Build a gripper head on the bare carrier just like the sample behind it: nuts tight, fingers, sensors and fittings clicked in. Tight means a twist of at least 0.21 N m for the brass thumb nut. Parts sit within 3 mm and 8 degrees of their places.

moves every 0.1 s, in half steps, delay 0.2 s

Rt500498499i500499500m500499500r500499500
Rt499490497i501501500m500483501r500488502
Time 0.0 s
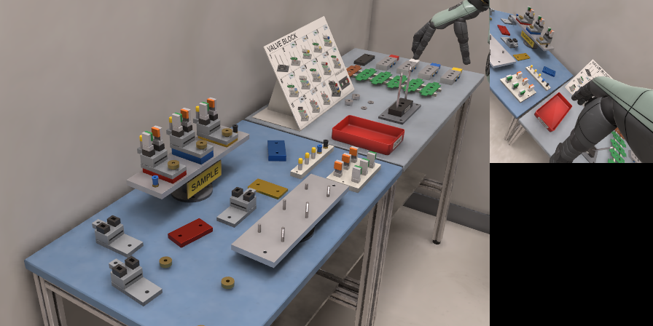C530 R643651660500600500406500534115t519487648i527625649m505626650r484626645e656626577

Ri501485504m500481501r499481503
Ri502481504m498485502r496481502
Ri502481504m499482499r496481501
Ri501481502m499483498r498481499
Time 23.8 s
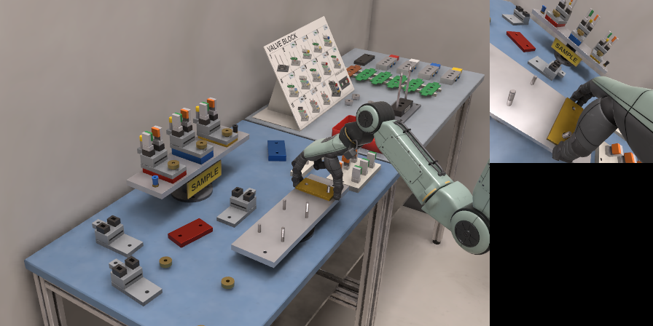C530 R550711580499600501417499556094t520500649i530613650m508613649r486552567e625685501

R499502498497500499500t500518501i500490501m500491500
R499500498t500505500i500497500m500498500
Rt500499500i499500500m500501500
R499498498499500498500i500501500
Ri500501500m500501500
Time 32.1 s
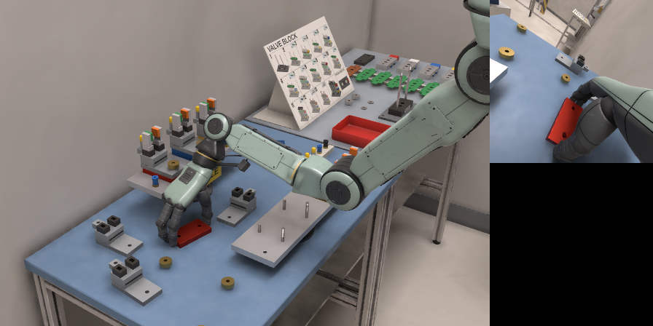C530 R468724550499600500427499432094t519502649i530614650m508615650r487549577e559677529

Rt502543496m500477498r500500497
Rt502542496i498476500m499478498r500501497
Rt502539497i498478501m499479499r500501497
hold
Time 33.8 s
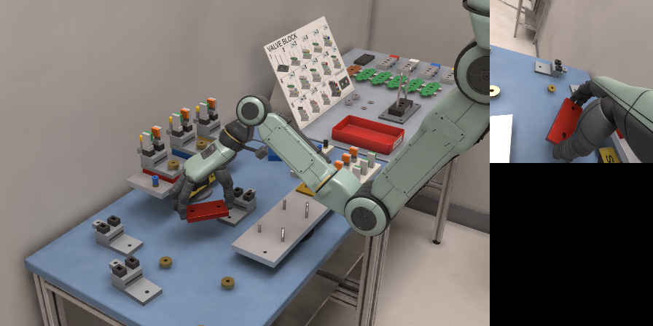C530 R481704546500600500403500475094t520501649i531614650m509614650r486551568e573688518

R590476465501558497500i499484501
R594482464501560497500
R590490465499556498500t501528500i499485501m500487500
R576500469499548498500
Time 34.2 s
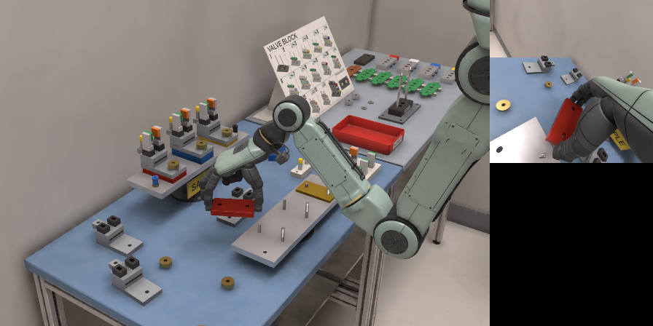C530 R499697539499600500401499517094t520501649i530613650m508614650r486551568e588694507

R558510477501538497500t501527500
R534520487500522496500
R512522496500510496500
R502514499t500528500
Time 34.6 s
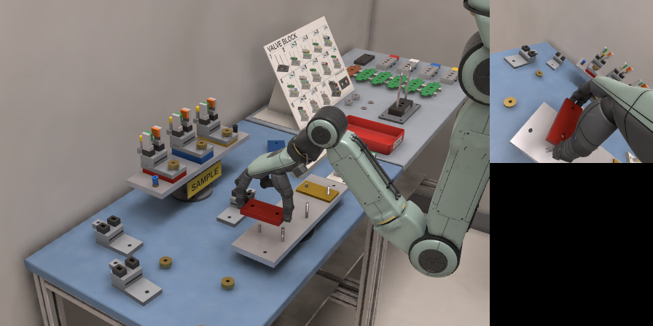C530 R516697532499600500415499552094t520500649i530613650m508614650r486551568e604697498

hold
R500500500
hold
hold
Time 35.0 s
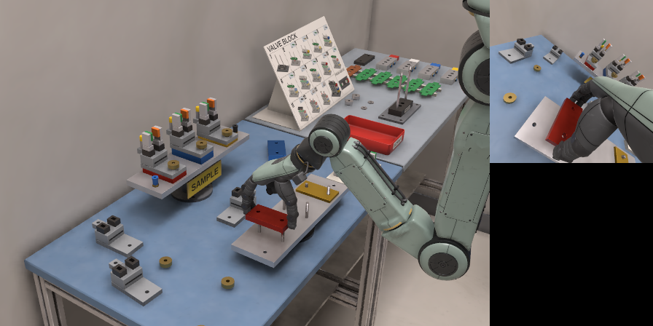C530 R517700532501600500417501556094t519500649i530613650m508614650r486551568e607697496

R500502504495502496500
R501504506493504495500
R500506504495504496500
R501508502t502529500
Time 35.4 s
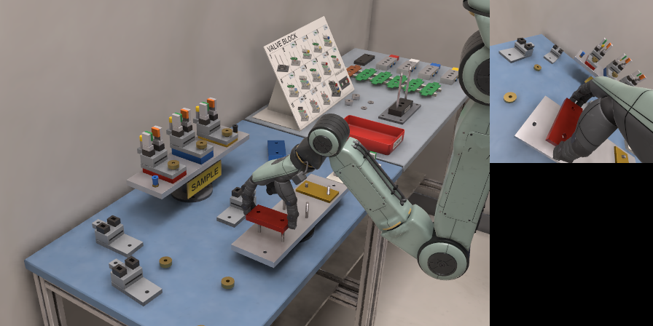C530 R517700532502600499417502556094t519500649i530613650m508614650r486551568e605697497

R500510500
R500510500
R500510500
R500514500
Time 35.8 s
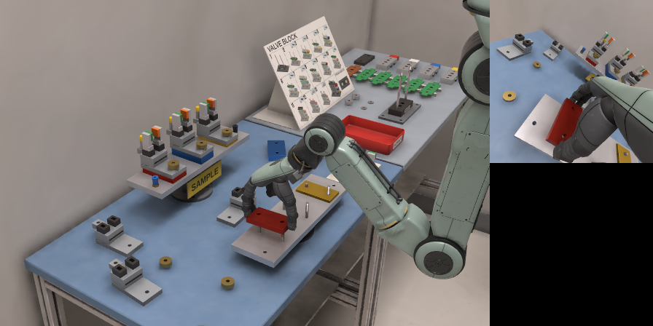C530 R517702532504600496418505557094t519500649i530613650m508614650r486551568e605697497

R500498500
R500494500
hold
hold
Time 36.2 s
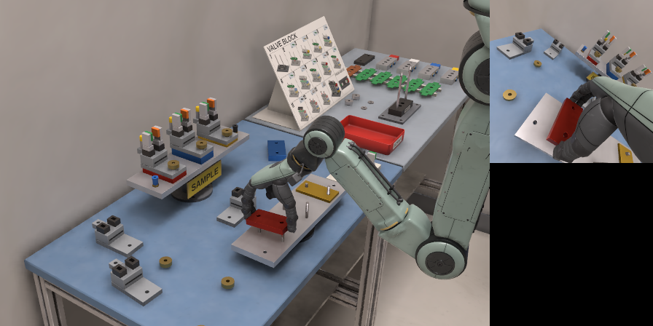C530 R517703532504600496418506557094t519500649i530613650m508614650r486551568e605697497

hold
hold
R500490500
R500482500
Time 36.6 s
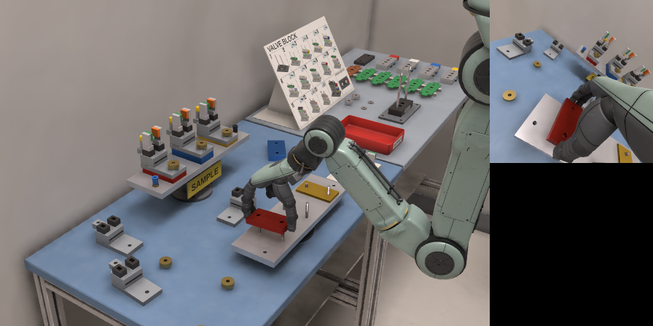C530 R517703532504600496418505557094t519500649i530613650m508614650r486551568e605697497

R500484500
hold
hold
hold
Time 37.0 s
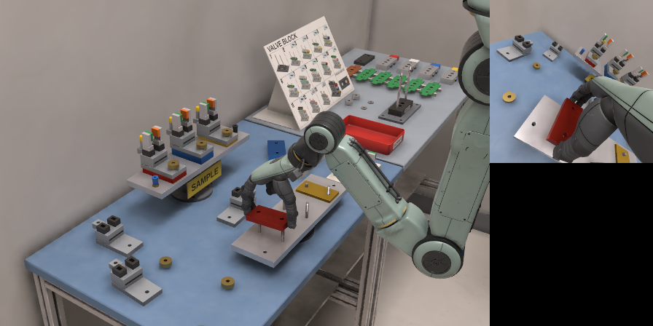C530 R517700532504600497418505557094t519500649i530613650m508614650r486551568e604697498

R502500499
R501502497503502501500
R501504497
R501506497
R501510497
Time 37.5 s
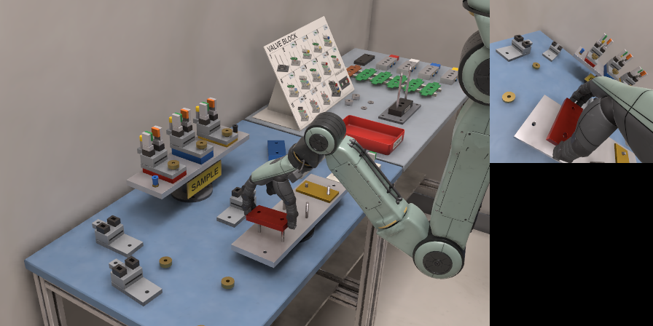C530 R517701532503600498419504558094t519500649i530613650m508614650r486551568e604697497

R500512500
R500510500
R500510500
R500512500
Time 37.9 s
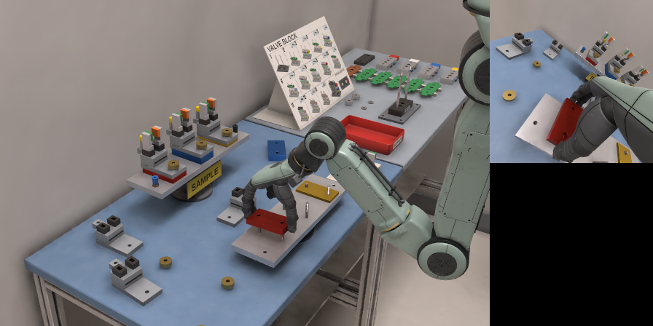C530 R517703532503600498419504558094t519500649i530613650m508614650r486551568e606697497

R500498500
hold
hold
hold
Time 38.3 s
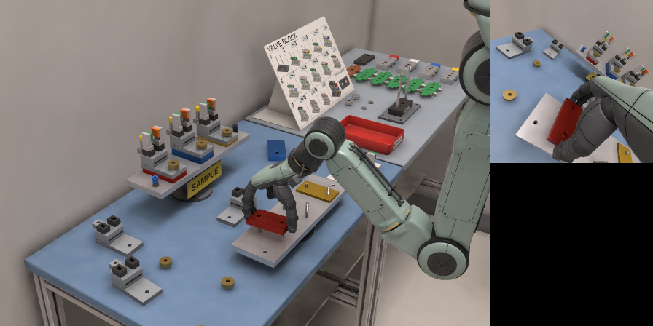C530 R517703532504600497419505558094t519500649i530613650m508614650r486551568e606697497

hold
hold
hold
R500502500
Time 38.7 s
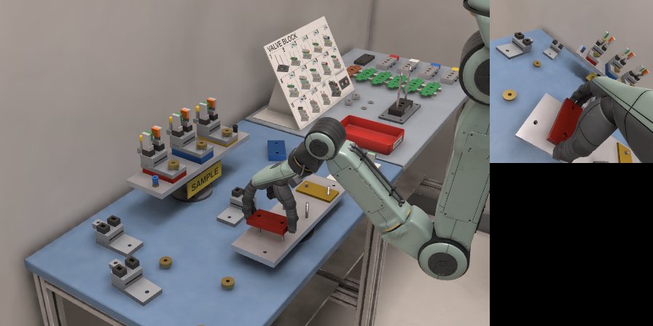C530 R518703532504600498419504558094t519500649i530613650m508614650r486551568e606697496

R500504500
R502506499
hold
hold
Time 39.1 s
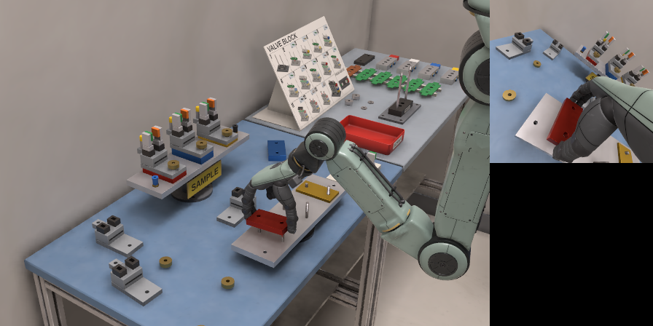C530 R517703532503600498419504558094t519500649i530613650m508614650r486551568e606697496

R500504500
R503502501
R502502499
R501500497
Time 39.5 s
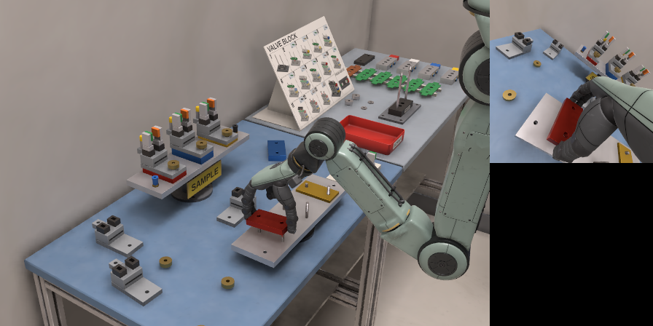C530 R517703532504600497419504558094t519500649i530613650m508614650r486551568e606697496

hold
R499500498
R497498499
R496498502
R497502504
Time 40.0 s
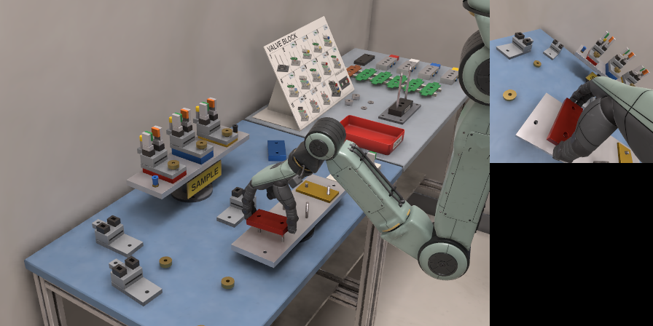C530 R518703532504600498419504558094t519500649i530613650m508614650r486551568e606697496

R499504503
R500504500
R502504499
hold
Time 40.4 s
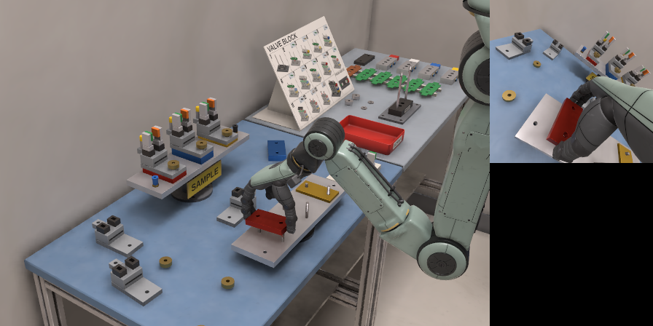C530 R517703532504600498419504558094t519500649i530613650m508614650r486551568e606697497

R502502504
R504502503
R504500500
R506498499
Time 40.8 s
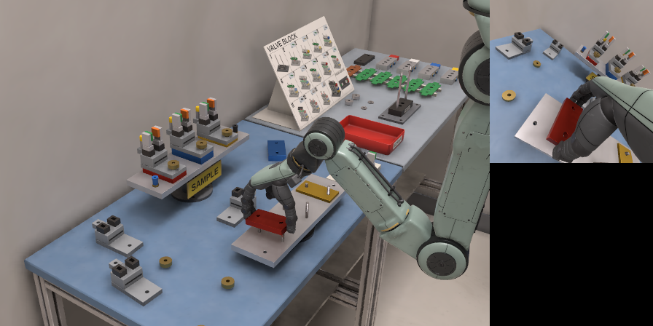C530 R517703532504600497419505558094t520500649i530613650m508614650r486551568e606697497

R503500501
R500498500
R501496497
R501498497
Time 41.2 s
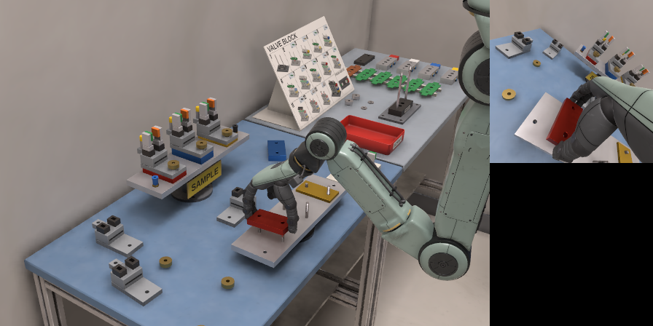C530 R518703532504600498419504558094t520500649i530613650m508614650r486551568e607698496

R500504500
R500506500
R500506500
R500506500
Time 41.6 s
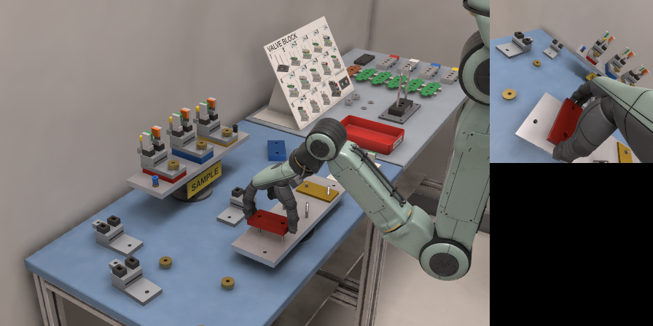C530 R518704532503600498419504558094t519500649i530613650m508614650r486551568e607698496

R500506500
R502506499
R502506499
R500506500
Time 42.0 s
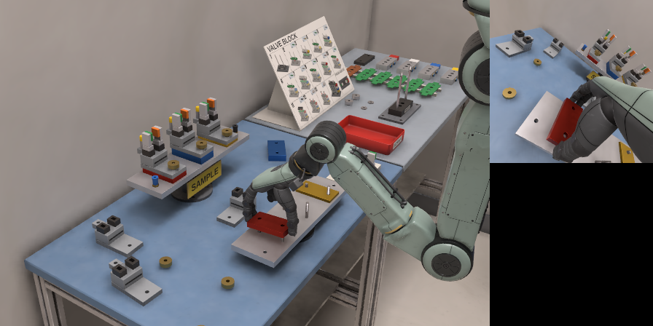C530 R518705532504600498419504558094t519500649i530613650m508614650r486551568e608698496

R500508500t500529500i499484501m501487499
R500506500
R502504499
R502504499
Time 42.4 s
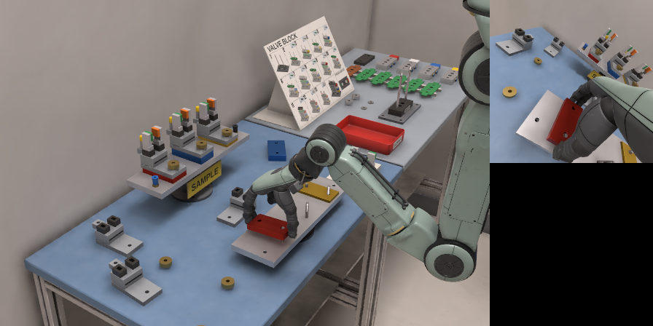C530 R518707532503600498419504558094t519500649i530613650m509614650r486551568e609698495

R500504500
R502504499
R502504499501500502500
Rt502529500
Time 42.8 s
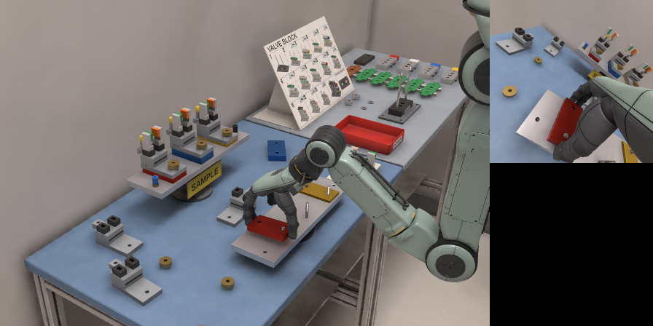C530 R518708532503600498419504558094t518500649i531613650m509614650r486551568e610698495

R500502500
R500504500
R500506500
R500506500
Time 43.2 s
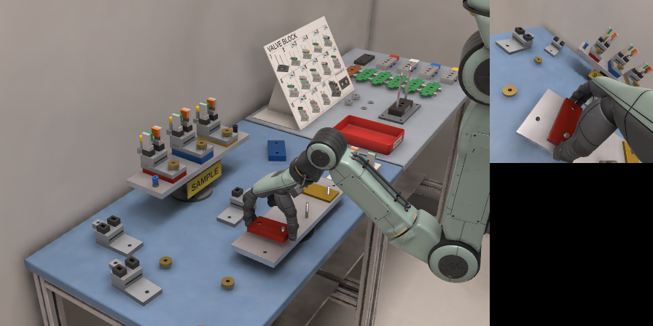C530 R518709532503600498419503558094t518500649i531613650m509614650r486551568e611698495

R502506499
R502506499t503529500i498484501
R500506500
R500506500
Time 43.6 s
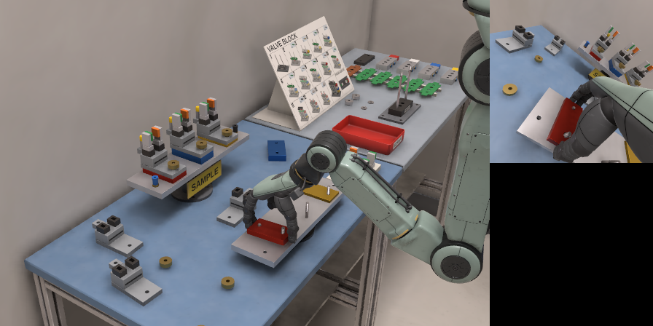C530 R518710532502600498419503558094t519500649i531613650m509614649r486551568e612698494

R502508499503500501500
R501508497
R502508499503498501500
R502508499504498503500
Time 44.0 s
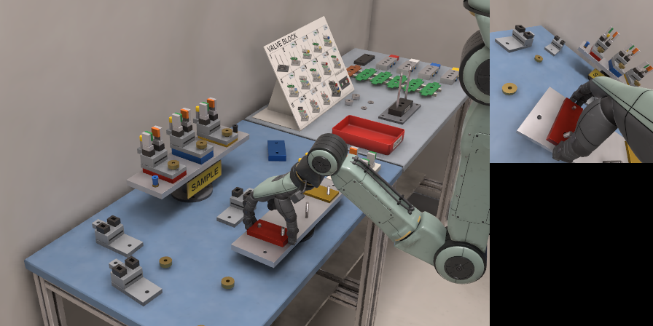C530 R518711532501600500419501558094t519500649i530613650m509614649r486551568e614698494

R502508499505500506500
R502508499508500507500t501528500i499485501m500488500
R502506499507500505500
R500508500
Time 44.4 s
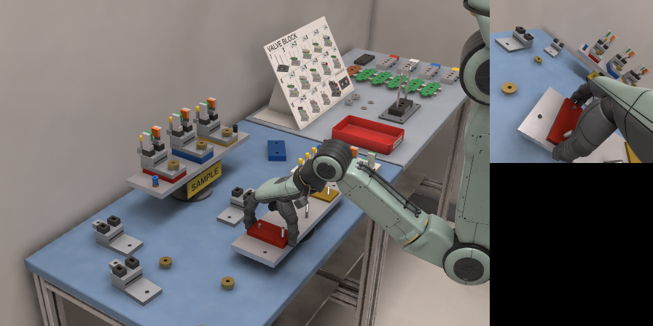C530 R518712532497600504418495558094t520500649i530613650m509613649r486551568e618697492

R500508500501500502500
R500506500
hold
hold
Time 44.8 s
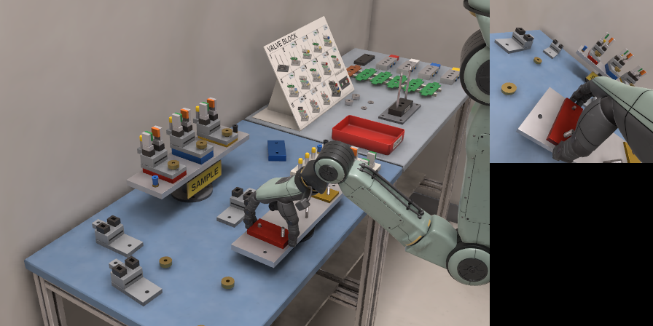C530 R518711532496600505418494558094t519500649i530613650m509614649r486551568e619697492

R500504500
hold
R500500500500500500500
hold
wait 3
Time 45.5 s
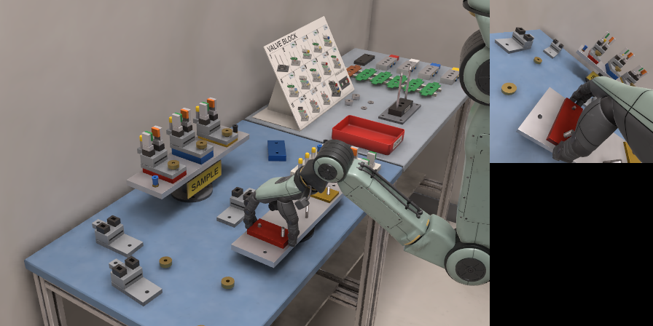C530 R518711532497600504418495558094t519500649i530613650m509614649r486551568e619697492

Rt501517501i499491501m500492500
R500498500t500503500i500498500m500499500
Rt500499500i500501500m500501500
R500498500
R500496500t500500501i500501500m500501500
R500494500t500500501i500501500m500501500
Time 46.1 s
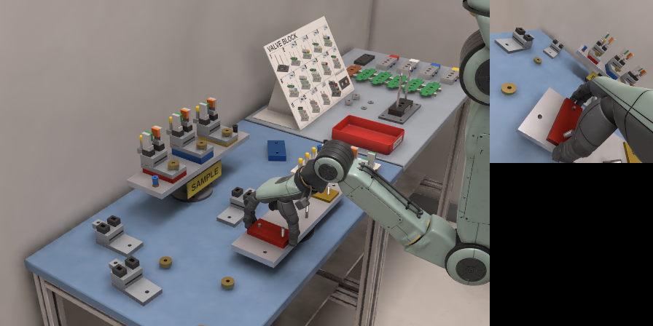C530 R518711532497600505418495558098t519498648i530614650m509615649r486551568e619697492

R501482502t500497500i500504500m500504500
R500468509500502500500t500492499i500506500m500507500r500498505
R502470539500510500500t500492499i500504501m500507500r500499506
R509480574499516498500i500504500r500499506
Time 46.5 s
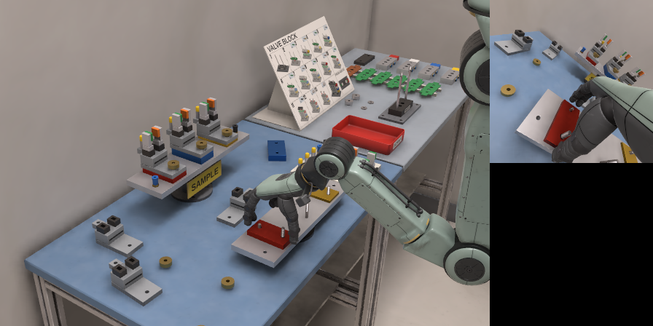C530 R518708532496600505418494558103t519496649i530618650m509618650r486551568e618697492

R512488602497522499500r500499507
R512492618499524498500
R513496624500526500500m499500500r500499504
R512498627500528500500r500500502
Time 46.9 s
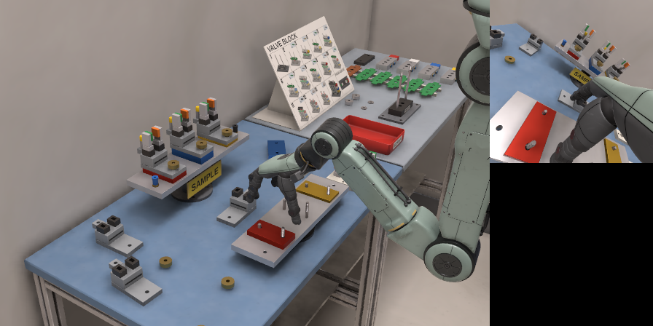C530 R520704550497600504427495568115t519489648i531623650m509623650r487549576e610698495

R513498629502528499500
R512500627502528499500r500500501
R512502627502528499500
R512504627502528499500
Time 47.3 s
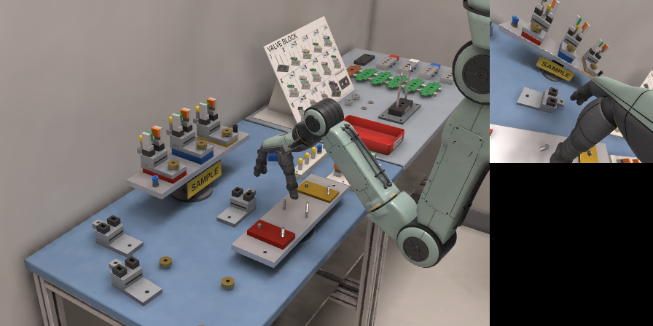C530 R523704578498600503442496581115t519489648i531623650m508623650r487549579e599696505

R512506627500526500500
R510508628500526500500
R508508629502528499500
R507510627502528499500
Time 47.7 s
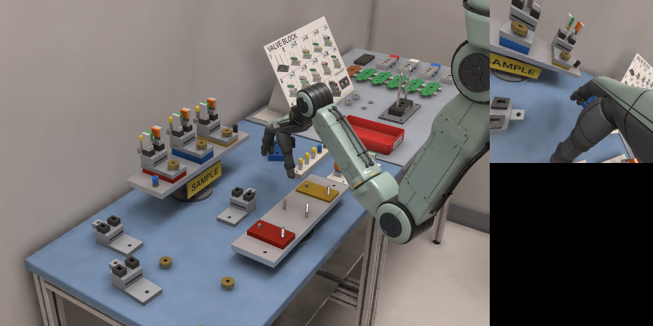C530 R526705606499600501459498591115t519489648i531623650m508623650r487549580e590692519

R507514625503528501500
R505518622501526502500
R501520610501524502500
R499524598503522501500
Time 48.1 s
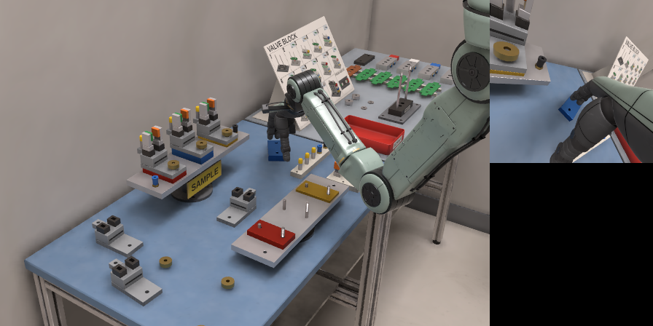C530 R528708633500600500479500598115t519489648i531623650m508623650r487549580e583685536

R496526579504518500500
R493526560503514501500
R491526539503510501500
R490524523503508501500
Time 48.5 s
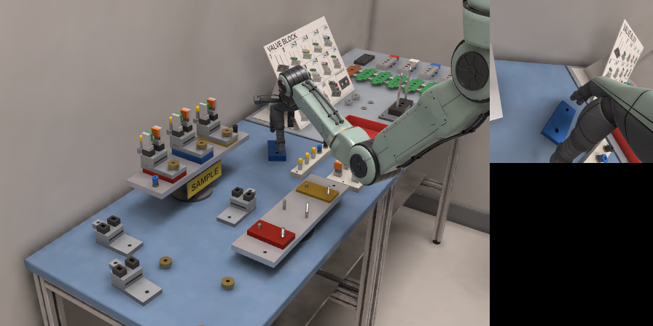C530 R528713653500600500494500600115t519489648i531623650m508623650r487549580e578675550

hold
R496504500
hold
hold
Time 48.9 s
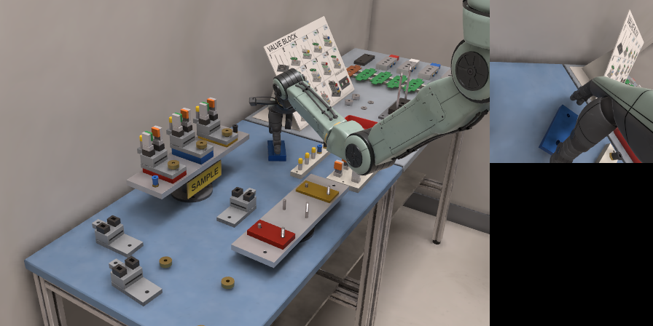C530 R526717658499600500499500600115t519489648i531623650m508623650r487549580e575670554

R501506497
R502516495
R503526492499500498500
R502530495
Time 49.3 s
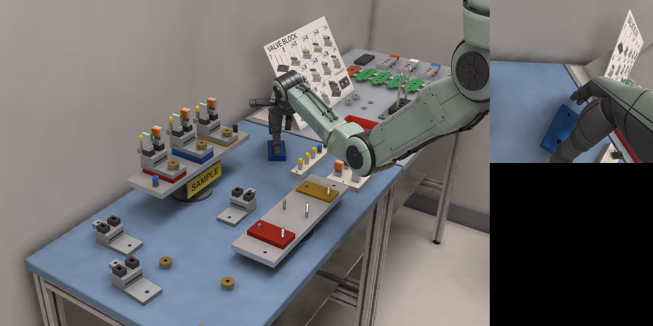C530 R526718657499600501499499600115t519489648i531623650m508623650r487549580e576671554

R501526497
R502520499
R502510499
hold
